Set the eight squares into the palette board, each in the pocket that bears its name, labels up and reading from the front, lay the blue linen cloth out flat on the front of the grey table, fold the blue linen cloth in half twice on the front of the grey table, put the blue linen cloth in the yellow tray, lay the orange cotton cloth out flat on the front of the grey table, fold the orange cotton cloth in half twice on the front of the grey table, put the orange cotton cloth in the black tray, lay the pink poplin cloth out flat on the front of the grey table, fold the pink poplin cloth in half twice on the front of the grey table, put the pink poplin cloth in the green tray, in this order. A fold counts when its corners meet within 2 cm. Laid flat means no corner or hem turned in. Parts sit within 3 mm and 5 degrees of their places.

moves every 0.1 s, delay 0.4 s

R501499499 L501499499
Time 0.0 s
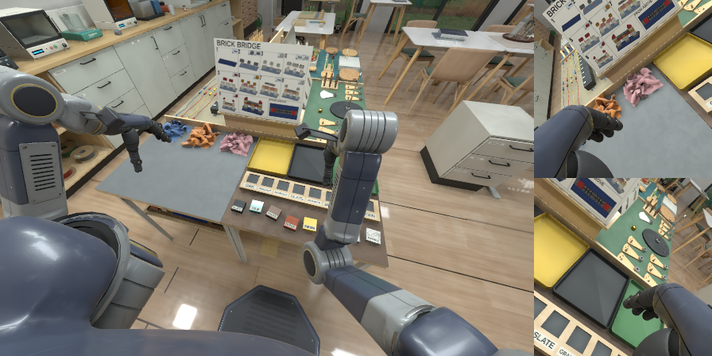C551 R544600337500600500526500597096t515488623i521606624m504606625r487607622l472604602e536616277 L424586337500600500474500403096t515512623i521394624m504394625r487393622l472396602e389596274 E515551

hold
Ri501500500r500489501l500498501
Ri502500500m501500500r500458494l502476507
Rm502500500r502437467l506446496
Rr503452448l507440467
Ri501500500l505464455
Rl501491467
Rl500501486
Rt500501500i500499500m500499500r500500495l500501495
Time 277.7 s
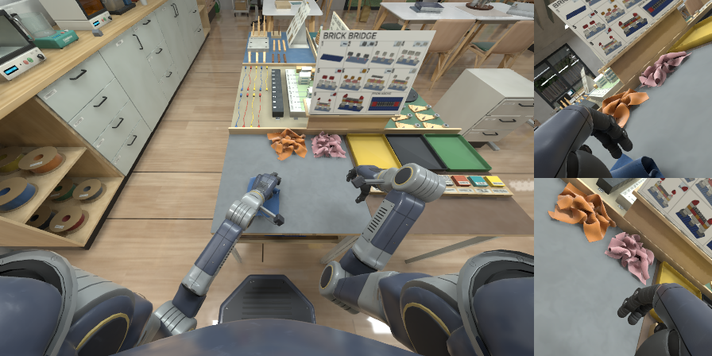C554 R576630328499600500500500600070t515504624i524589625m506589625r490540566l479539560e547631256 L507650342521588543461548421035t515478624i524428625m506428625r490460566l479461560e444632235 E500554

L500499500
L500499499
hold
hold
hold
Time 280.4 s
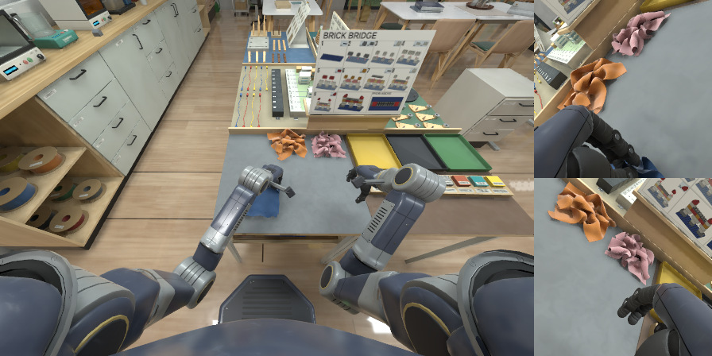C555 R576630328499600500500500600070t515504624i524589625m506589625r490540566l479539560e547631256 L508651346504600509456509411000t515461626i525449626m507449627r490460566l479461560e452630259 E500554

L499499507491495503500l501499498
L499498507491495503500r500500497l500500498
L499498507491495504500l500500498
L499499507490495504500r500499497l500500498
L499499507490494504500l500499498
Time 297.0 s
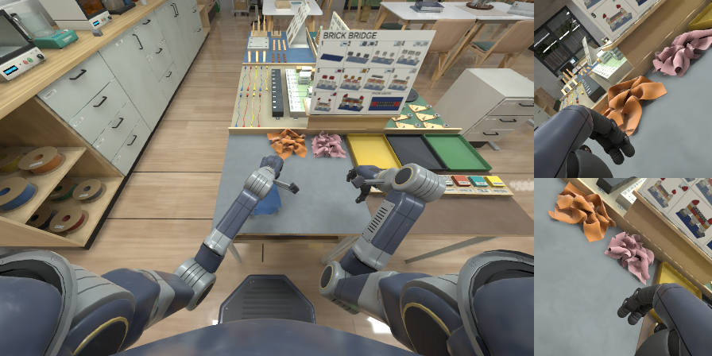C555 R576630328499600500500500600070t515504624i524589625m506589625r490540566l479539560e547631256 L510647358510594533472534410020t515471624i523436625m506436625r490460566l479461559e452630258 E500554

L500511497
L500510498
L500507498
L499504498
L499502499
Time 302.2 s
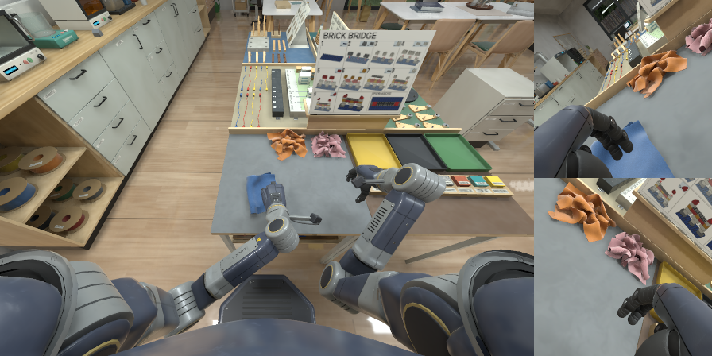C555 R576630328499600500500500600070t515504624i524589625m506589625r490540566l479539560e547631256 L508646329496592539509539408032t515477624i523430625m506430625r490460566l479461559e448633245 E500554

L500508505486499498500
L500508505487500498500
L500509504490500499500
L500510502
L499511500498500500500
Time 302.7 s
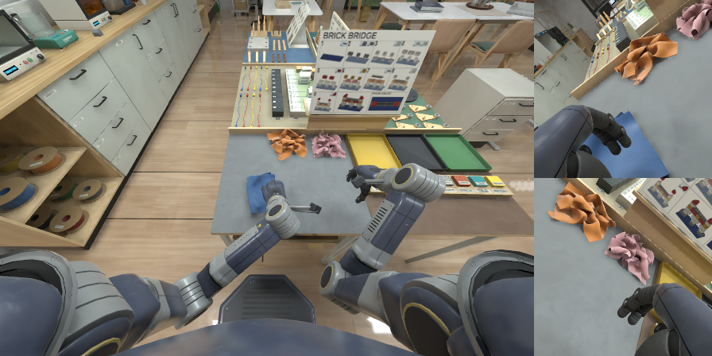C555 R576630328499600500500500600070t515504624i524589625m506589625r490540566l479539560e547631256 L509649331497598522511522403046t515483624i523423625m506423625r490460566l479461559e452632251 E500554

L498508499
L499505499
hold
hold
hold
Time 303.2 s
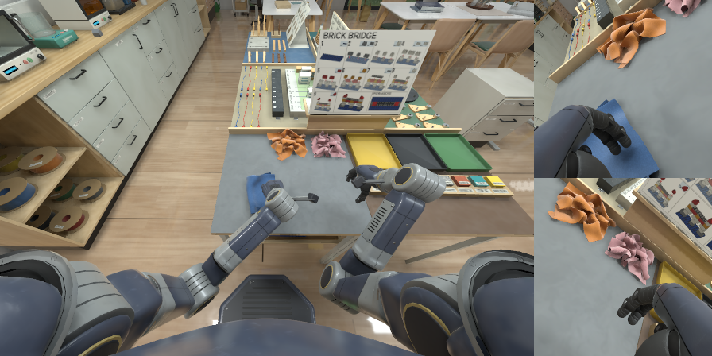C555 R575630328499600500500500600070t515504624i524589625m506589625r490540566l479539560e547631256 L509655332499600507511507401046t515483624i523423625m506423625r490460566l479461559e455631255 E500554

hold
Lt500494500i500504500m500504500
Lt500493500i500505500m500505500
Li500505500m500505500
Lt500495500i500505500m500505500
Lt500496500i500505500m500505500
Lt500496500i500505500m500505500
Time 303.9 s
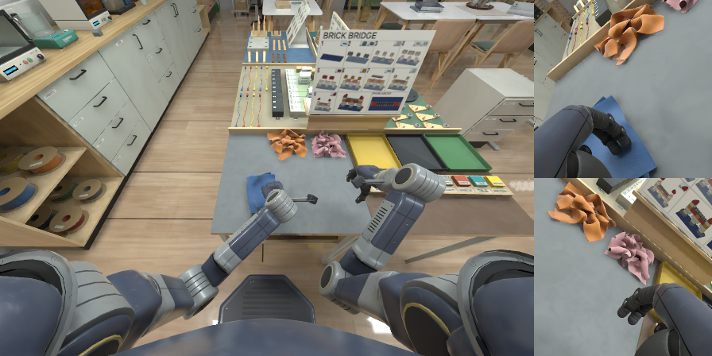C555 R576630328499600500500500600070t515504624i524589625m506589625r490540566l479539560e547631256 L509656332499600506511507401043t515482624i523424625m506424625r490460566l479461559e454631254 E500554

Lt500496500i500505500m500505500
Lt500496500i500505500m500505500
Lt500495500i500505500m500505500
Lt500495500i500505500m500505500
Lt500495500i500506500m500505500
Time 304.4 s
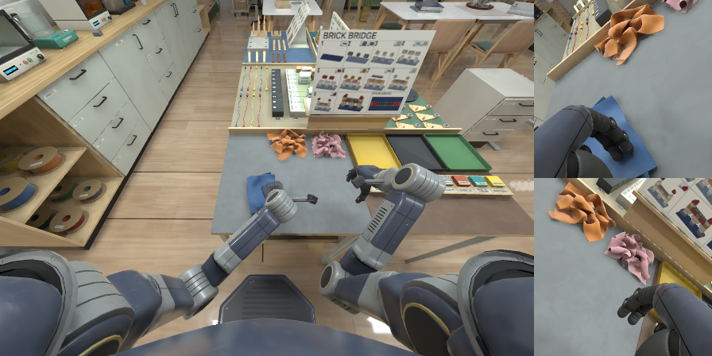C555 R576630328499600500500500600070t515504624i524589625m506589625r490540566l479539560e547631256 L509656332499600506511507401026t515474624i523432625m506432625r490460566l479461559e454631254 E500554

Lt500495500i500506500m500505500
Lt500495500i500506500m500505500
Lt500495500i500506500m500506500
Lt500495500i500506500m500506500
Lt500495500i500507499m500506500
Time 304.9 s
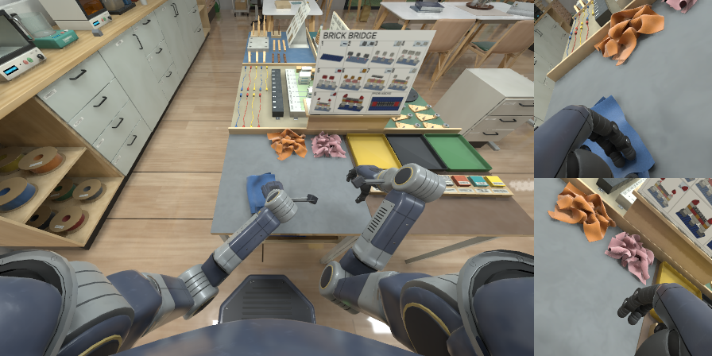C555 R576630328499600500500500600070t515504624i524589625m506589625r490540566l479539560e547631256 L509656332499600506511507401011t515467625i524440626m506440626r490460566l479461559e454631254 E500554

Lt500493499m500506499
Lm500506499
Lt500494498i499503499m500504498
Lt501489496i498505498m499506496r500500499l500500499
Lt501486496i498506498m499507496r500500497l501500497
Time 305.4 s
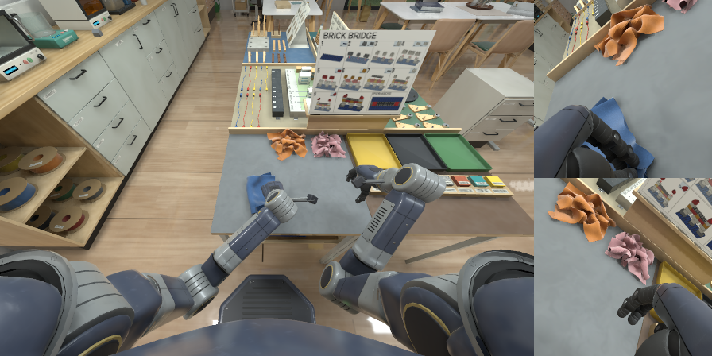C555 R576630328499600500500500600070t515504624i524589625m506589625r490540566l479539560e547631256 L509656332499600507511507401000t515461625i524449626m506448627r490460566l479461559e454631254 E500554

Lt501487496
Lr500500497l501499497
Lr500500497
Lt501486495m499508496r500500497l500500498
L499498499502499500500t502483494i497507497m499509495r500500497l500500498
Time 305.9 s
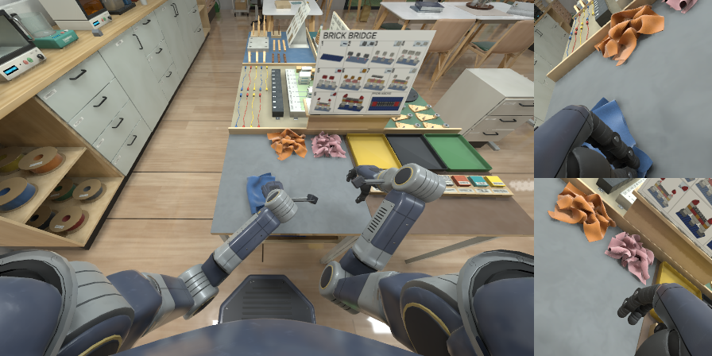C555 R576630328499600500500500600070t515504624i524589625m506589625r490540566l479539560e547631256 L509656332499600507511507401000t515460625i524451625m507449626r490460564l479461557e454631254 E500554

L499496498505499500500t502482493m499510495l500500498
L500492497508499501500r500499497l500499498
L500490497510498501500i498507497
L500489496511498501500l500499499
L499489495512498502500r499499499l500499499
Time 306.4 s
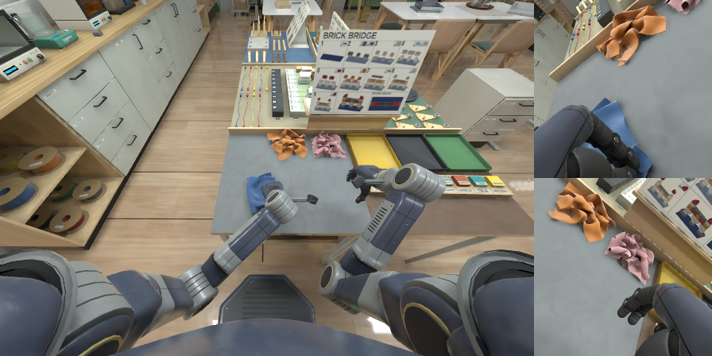C555 R576630328499600500500500600070t515504624i524589625m506589625r490540566l479539560e547631256 L509656332498600509512509401000t515460625i524452625m507449626r490460559l479460554e454631254 E500554

L498491494513498502500
L498492494513498502500r500499499
L498492492513498503500r500498499
L498492492513499503500
L499492492512499502500
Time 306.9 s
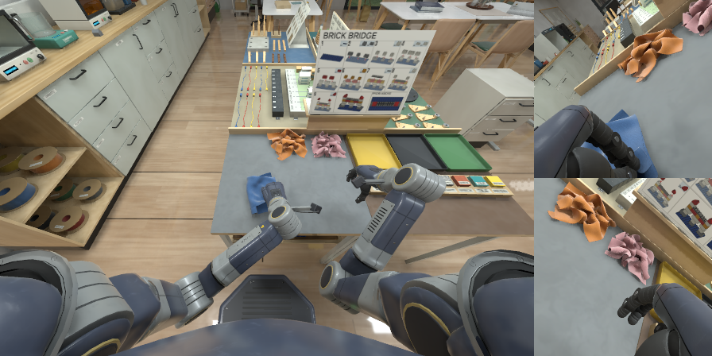C555 R576630328499600500500500600070t515504624i524589625m506589625r490540566l479539560e547631256 L508650331495596528515529405000t515460625i524453625m508450626r490459557l479459551e452632250 E500554

L499492493511498501500
L499494495508499501500
L499497496505499501500
hold
L500499499501500500500
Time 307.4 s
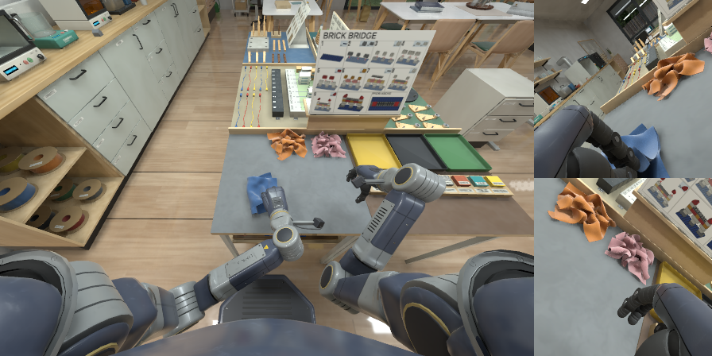C555 R576630328499600500500500600070t515504624i524589625m506589625r490540566l479539560e547631256 L508646328490586550516551415000t515460625i524453625m508450626r490457556l478458551e448633245 E500554

hold
L499500499
L499500499
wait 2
L499501499501500501500
L498503499502500501500
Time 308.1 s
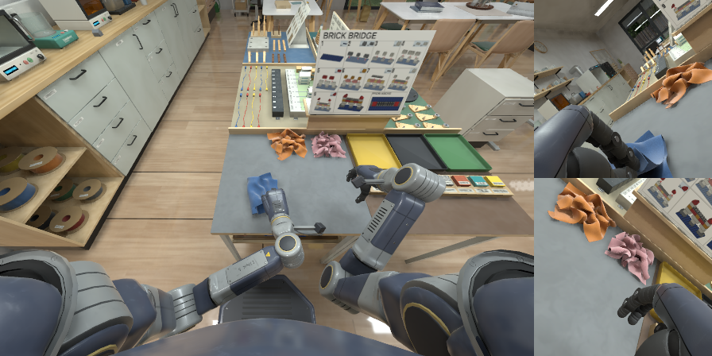C555 R576630328499600500500500600070t515504624i524589625m506589625r490540566l479539560e547631256 L507644327489583555516556419000t515460625i524453625m508450626r490457556l478458551e447633244 E500554

L498505498503500500500
L499507497503500500500
L499508497504500501500
L498510497505500501500
L498510497505500501500
L498508497504500501500
L498507497504500501500
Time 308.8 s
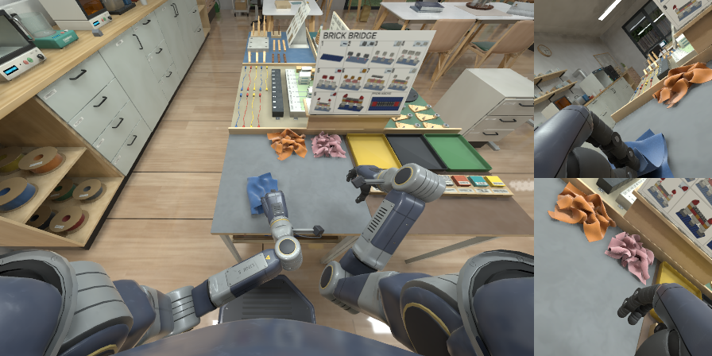C555 R576630328499600500500500600070t515504624i524589625m506589625r490540566l479539560e547631256 L507646327488580558516559421000t515460625i524453625m508450626r490457556l478458551e446633243 E500554

L498507498504500500500
L498505498
L498502498501500500500
L499501499
hold
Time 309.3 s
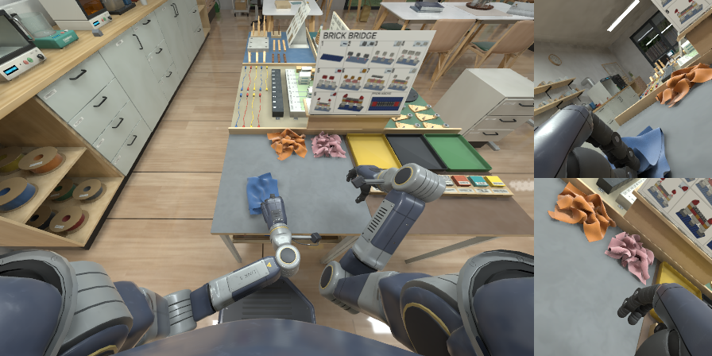C555 R576630328499600500500500600070t515504624i524589625m506589625r490540566l479539560e547631256 L506651326486575565514566426000t515460625i524453625m508450626r490457556l478458551e444633241 E500554

hold
hold
L500497502t502485494i498504498m498506496r500500501
L500496504t501496497i500495500m499497498r500501502l500501501
L500495505t501508499i500489500m499487499r500501505l501502506
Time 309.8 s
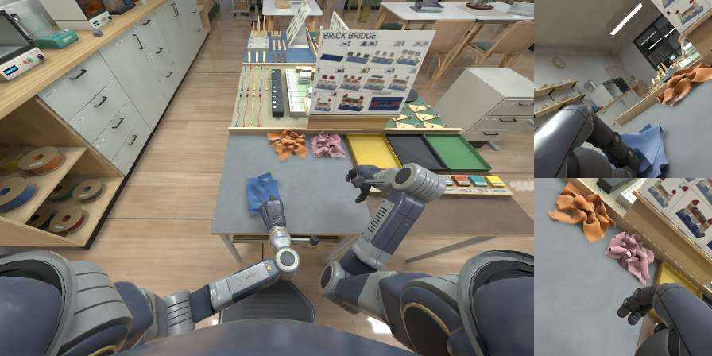C555 R576630328499600500500500600070t515504624i524589625m506589625r490540566l479539560e547631256 L506653326487574566514568428000t515460625i524453625m508450626r490457556l478458551e444633240 E500554

L501496504t501513500i501481502m500484500r500502505l500502505
L500497502t500514501i500484501m500487501
Lt500507500i500491500m500495500r500500502l500500502
Lm500499500r500500502
L500500499r500500502l500500502
Lr500500502l500500502
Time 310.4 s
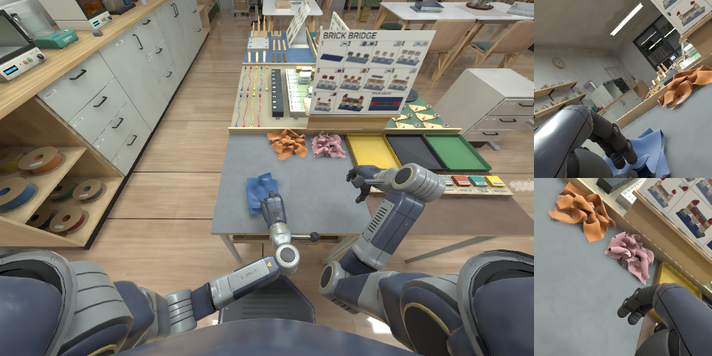C555 R576630328499600500500500600070t515504624i524589625m506589625r490540566l479539560e547631256 L506651328487574566514568428012t515467624i524442625m506438625r490458561l479460556e445633241 E500554

Li500501500r500500502
hold
Lr500501501
Lr500501501
L500499497
L501499494
L502499490
L503499488
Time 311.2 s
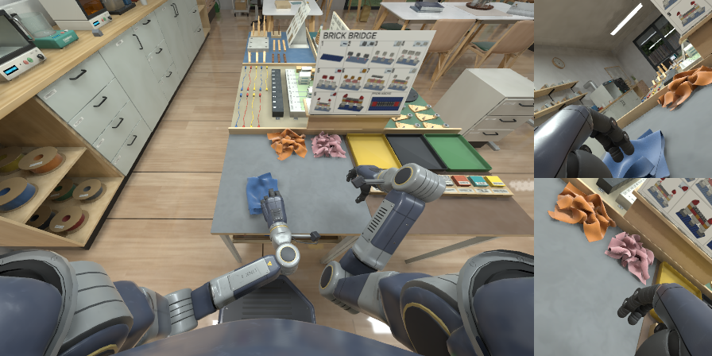C555 R576630328499600500500500600070t515504624i524589625m506589625r490540566l479539560e547631256 L506651328487574566514568428025t515474624i524434625m506433625r490460566l478461559e445633241 E500554

L502497487499501500500
L500494488496502500500
L498493492491503499500
L496492497488505499500
L495491501487506499500
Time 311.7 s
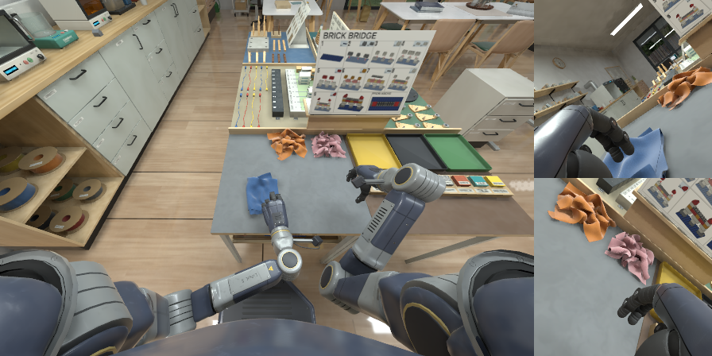C555 R576630328499600500500500600070t515504624i524589625m506589625r490540566l479539560e547631256 L507651324487574566514568428025t515474624i524434625m506433625r490460566l478461559e444633241 E500554

L494490502487506499500
L494490501487506498500
L495491500487505498500
L496491501489505499500
L496492502490505499500
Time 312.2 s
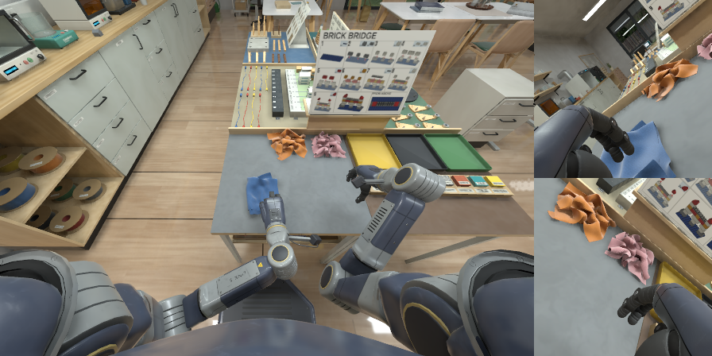C555 R576630328499600500500500600070t515504624i524589625m506589625r490540566l479539560e547631256 L506647321493585552509552415025t515474624i524434625m506433625r490460566l478461559e442632238 E500554

L497494501492503499500
L499496500495502499500
L499497500
hold
hold
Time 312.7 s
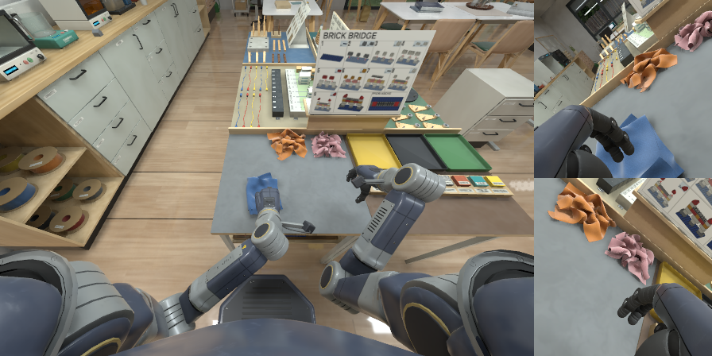C555 R576630328499600500500500600070t515504624i524589625m506589625r490540566l479539560e547631256 L504643322499595532501532405025t515474624i524434625m506433625r490460566l478461559e443633239 E500554

hold
L500500504499501501500t500505500i500494500m500495500
L500501509497503501500
L501501516495505501500m500496500
L502501521494506501500
L503501523493506501500
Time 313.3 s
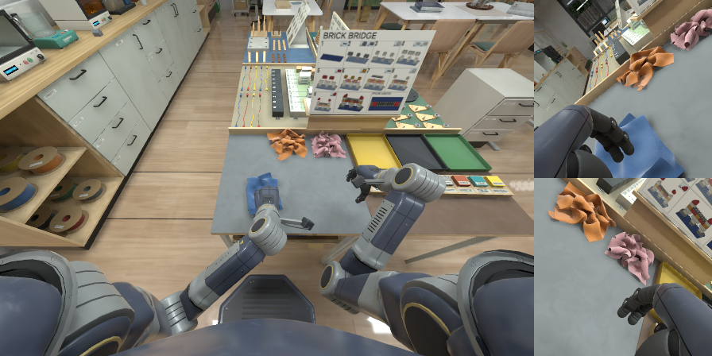C555 R576630328499600500500500600070t515504624i524589625m506589625r490540566l479539560e547631256 L504642322500596530500530404025t515474624i524434625m506433625r490460566l478461559e444633240 E500554

L503500524493507500500
L503500524493507500500
L502500525493507501500
L502500525493507501500
L502500525493507501500
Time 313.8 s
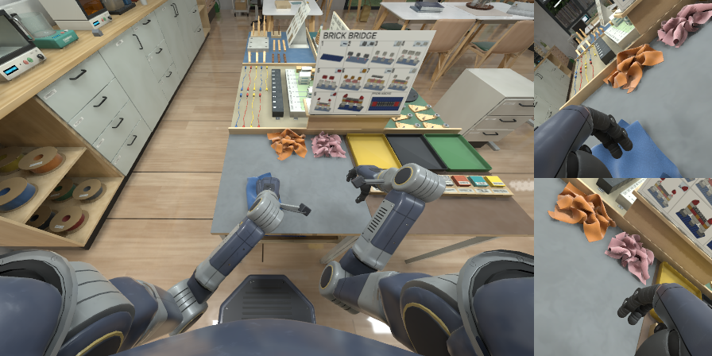C555 R576630328499600500500500600070t515504624i524589625m506589625r490540566l479539560e547631256 L505643331500598520491520402035t515478624i524428625m507428625r490460566l478461559e449632247 E500554

L502502524492507501500
L503505523492507501500
L502511519495505500500
L502516513
L501519507
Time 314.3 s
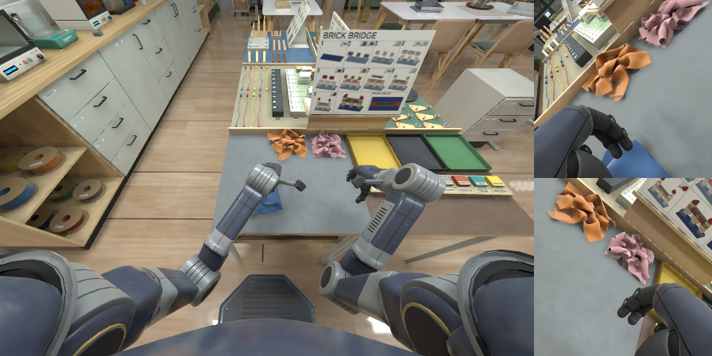C555 R576630328499600500500500600070t515504624i524589625m506589625r490540566l479539560e547631256 L507644344500600506477506403035t515478624i524428625m507428625r490460566l478461559e456629262 E500554

L500519504
L499515502
L499509501
L499504500
hold
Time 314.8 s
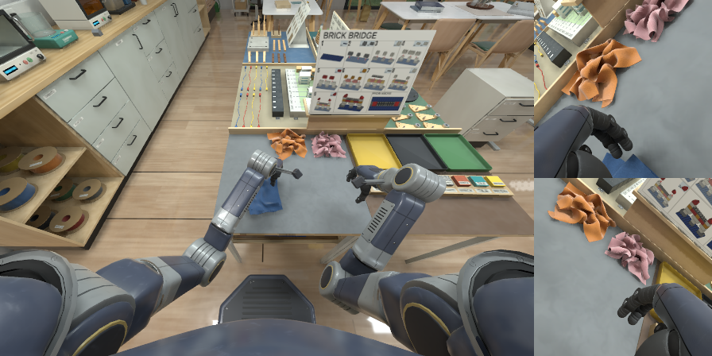C555 R575630328499600500500500600070t515504624i524589625m506589625r490540566l479539560e547631256 L508651353499600497470497405035t515478624i524428625m507428625r490460566l478461559e458626269 E500554

hold
hold
Lt500496500i500504500m500505500
hold
Lt500496500i500504500m500505500
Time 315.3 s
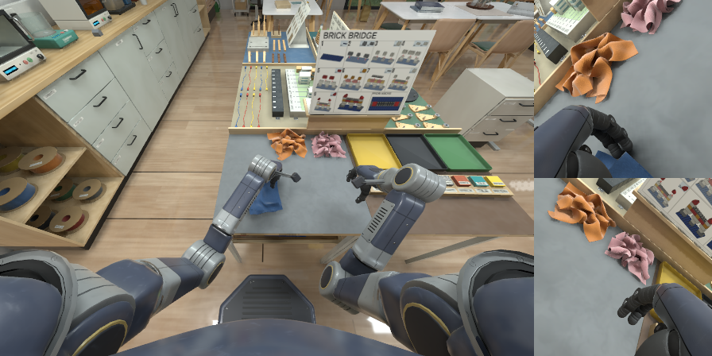C555 R576630328499600500500500600070t515504624i524589625m506589625r490540566l479539560e547631256 L508656354499600498470498405035t515478624i524428625m507428625r490460566l478461559e458626269 E500554

Lt500497500i500504500m500505500
Lt500497500i500504500m500505500
Lt500497500i500504500m500505500
Lt500497500i500504500m500505500
Lt500497500i500504500m500505500
Lt500496500i500504500m500505500
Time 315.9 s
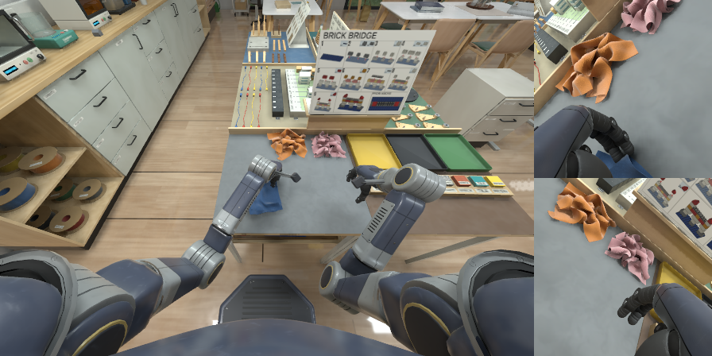C555 R576630328499600500500500600070t515504624i524589625m506589625r490540566l479539560e547631256 L508656354499600498470498405024t515473624i524434625m507435625r490460566l478461559e457626269 E500554

Li500505500m500505500
Lt499496500i500505500m500506500
Lt499496500i500505500m500506499
Lt500495500i500505500m500506499
Lt500495500i500505500m500506500
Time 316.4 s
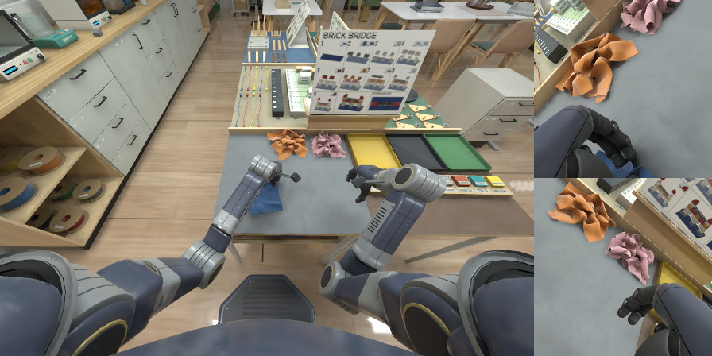C555 R576630328499600500500500600070t515504624i524589625m506589625r490540566l479539560e547631256 L508656354499600498470498405012t516469624i524440625m507443626r490460566l478461559e457626269 E500554

Lt500495500i500505500
Lt500494500i500506499
Lt500492499
Lt500493498i499503499m499505498
Lt500488496i498505498m499507496r500500498l501500499
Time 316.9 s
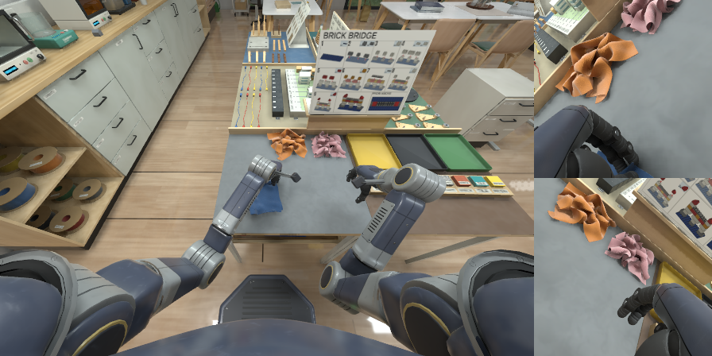C555 R576630328499600500500500600070t515504624i524589625m506589625r490540566l479539560e547631256 L508656354499600498470498405001t515465625i524447626m507450626r490460566l478461559e457626269 E500554

Lt500486496i497506498m499508496r500500497l501500497
Lr500500497
Lm498508496r500500497l501500497
Lr500500497
Lr500500497l500500498
Lr500500497l500500498
L499499499t501483494i498507497m499509495l500500498
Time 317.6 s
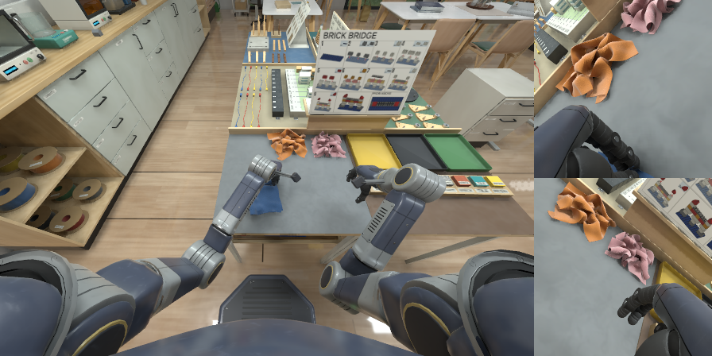C555 R576630328499600500500500600070t515504624i524589625m506589625r490540566l479539560e547631256 L508656354499600498470498405000t515464626i524451625m508450627r490460563l479461557e457626269 E500554

L499496499498499501500t502481493i498508497m499511494r500499498l500499498
L499493500496498501500r500499498
L498489501494498502500l500499499
L497487500493497502500r499499499l500499499
L496486499492496502500
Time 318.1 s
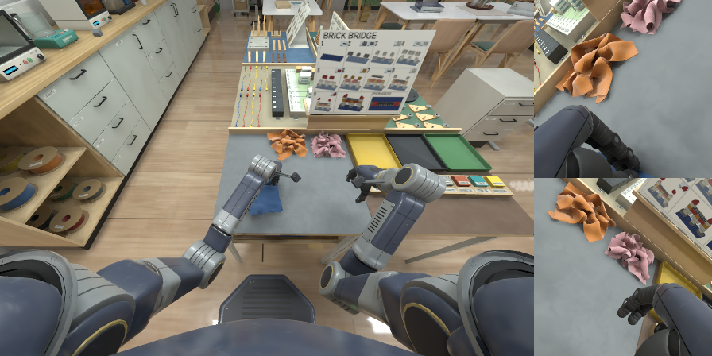C555 R576630328499600500500500600070t515504624i524589625m506589625r490540566l479539560e547631256 L508656354499600498470498405000t515464626i523451625m507450627r490460559l479460553e457626269 E500554

L495486498492495502500r500499499l500499499
L494486499492494501500r500499499
L493487499493493501500r500498499
L492487499493492501500
L492487498493493501500
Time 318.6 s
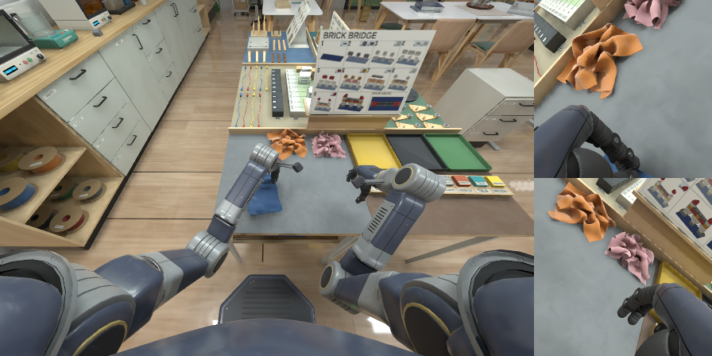C555 R576630328499600500500500600070t515504624i524589625m506589625r490540566l479539560e547631256 L507650354496599486476486404000t516464625i524452625m509450627r490459557l478459552e461623275 E500554

L493488498493494501500
L494489498494494501500
L495492499496496501500
L497496499498498501500
hold
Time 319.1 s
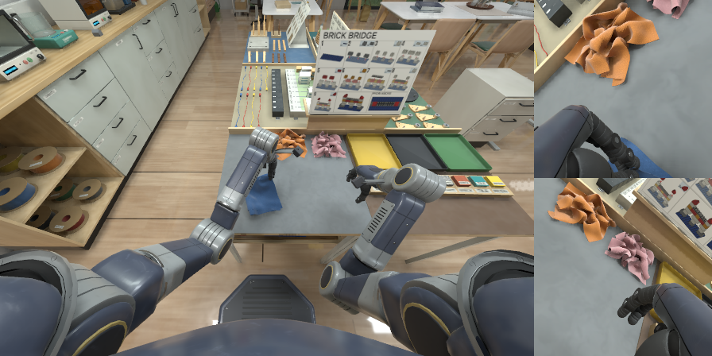C555 R576630328499600500500500600070t515504624i524589625m506589625r490540566l479539560e547631256 L503643353497596472489472405000t516464625i524452625m509450627r490457556l478458551e464618281 E500554

hold
hold
L499501501499499500500
L499502503
L500504505498498500500
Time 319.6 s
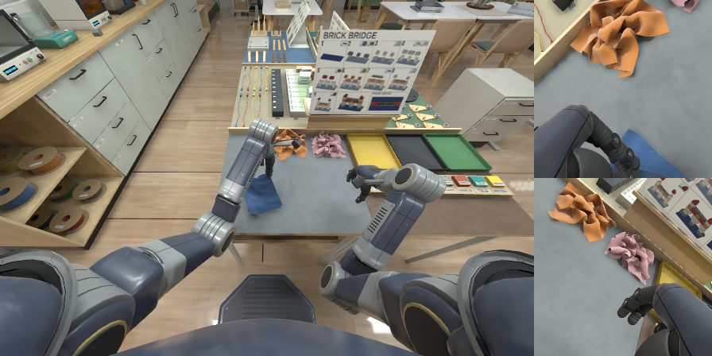C555 R576630328499600500500500600070t515504624i524589625m506589625r490540566l479539560e547631256 L501640352498594466495466406000t516464625i524452625m509450627r490457556l478458551e465616284 E500554

L500505506497497500500
L499505506497496500500
L498505506497496500500
L499505506497496500500
L499505505497497500500
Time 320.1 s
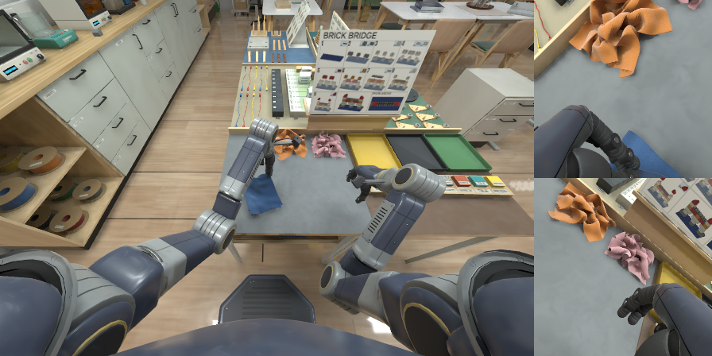C555 R576630328499600500500500600070t515504624i524589625m506589625r490540566l479539560e547631256 L501642354499593463498463407000t516464625i524452625m509450627r490457556l478458551e465615286 E500554

L499504504498498500500
L499502503
L500501501500499500500
hold
hold
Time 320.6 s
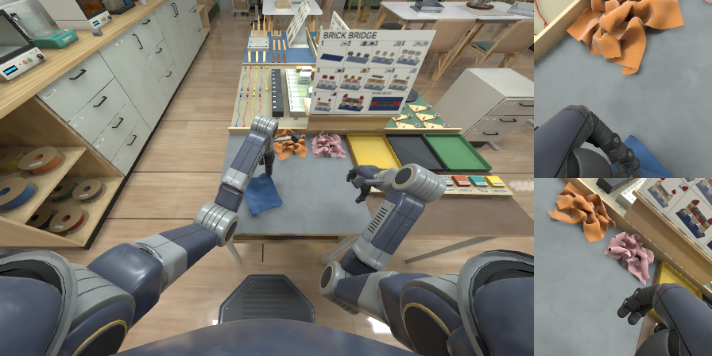C555 R576630328499600500500500600070t515504624i524589625m506589625r490540566l479539560e547631256 L501645357501590457504457410000t516464625i524452625m509450627r490457556l478458551e467611289 E500554

hold
L499501498
L499503498
L498505498
L498507498
L497508498
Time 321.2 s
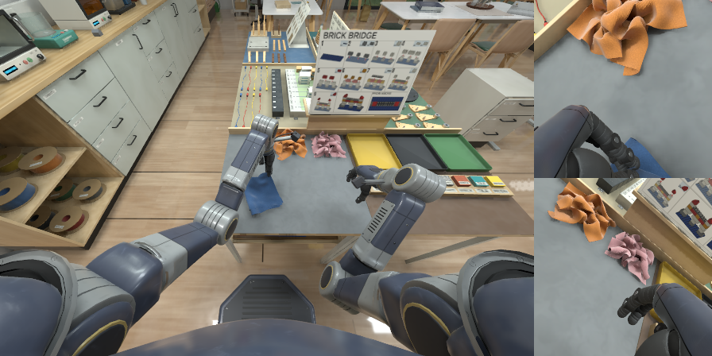C555 R576630328499600500500500600070t515504624i524589625m506589625r490540566l479539560e547631256 L501645358502590457505457410000t516464625i524452625m509450627r490457556l478458551e467610290 E500554

L498507498
L498505499
L499503499
hold
hold
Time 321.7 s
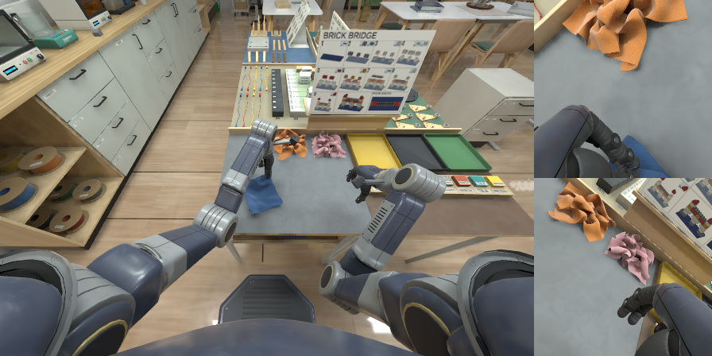C555 R576630328499600500500500600070t515504624i524589625m506589625r490540566l479539560e547631256 L501649357501590457505457410000t516464625i524452625m509450627r490457556l478458551e466612289 E500554

hold
L499498501t501482494i498506498m497510495
L499496503t500489496i499499500m498502497r500502502l501501502
L499496504t499501499i501489501m498491499r500501504l501501503
L499497504t499508499i501486500m500484500r500502509l501502507
L499498503t499510499i500484499m499486499
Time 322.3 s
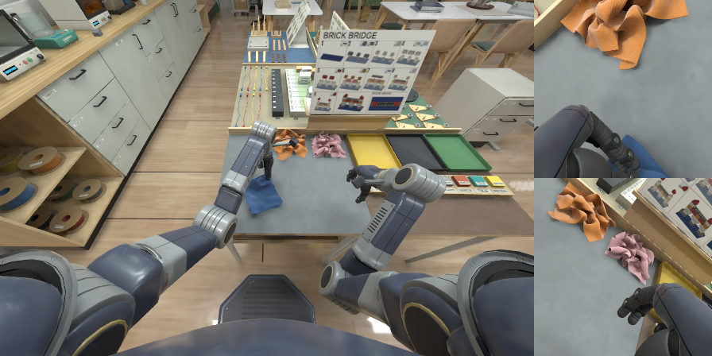C555 R576630328499600500500500600070t515504624i524589625m506589625r490540566l479539560e547631256 L500650358501590457505457410000t516464625i524452625m509450627r490457556l478458551e466612288 E500554

Lt500507500i500490500m499493499l500501504
Li499496500r500500502
Ll500500501
L500499499
hold
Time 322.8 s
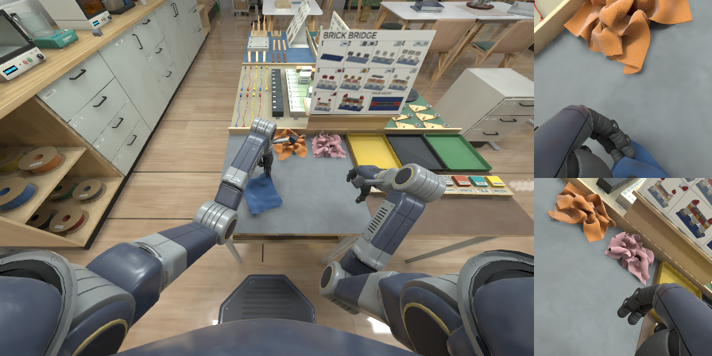C555 R576630328499600500500500600070t515504624i524589625m506589625r490540566l479539560e547631256 L500649360501590457505457410020t515471624i524436625m507435625r490460565l479460558e466610290 E500554

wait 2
L499497501
L499494503
L499490506
L500487508
L500485503503501500500
L500484498506502500500
L500485493508503500500
